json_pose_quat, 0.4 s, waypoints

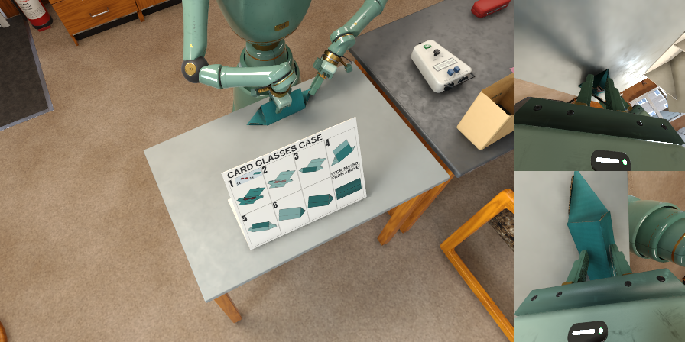R 380 -150 49, -24 0 -97, -97 -1 24, 40. L 380 6 38, 24 -69 -69, 75 -32 58, 22. Base. Camera 1178 -553 1201, -45 17 -88, 45 89 -6
{"right": {"position": [0.380, -0.150, 0.049], "rotation": [0.084, 0.706, -0.698, -0.085], "gripper": 0.040}, "left": {"position": [0.380, 0.006, 0.038], "rotation": [0.391, 0.809, 0.435, -0.064], "gripper": 0.022}, "base": [0.000, 0.000, 0.000]}

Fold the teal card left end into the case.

{"right": {"position": [0.379, -0.150, 0.046], "rotation": [0.086, 0.706, -0.698, -0.086], "gripper": 0.039}, "left": {"position": [0.381, -0.004, 0.044], "rotation": [0.404, 0.805, 0.426, -0.085]}}
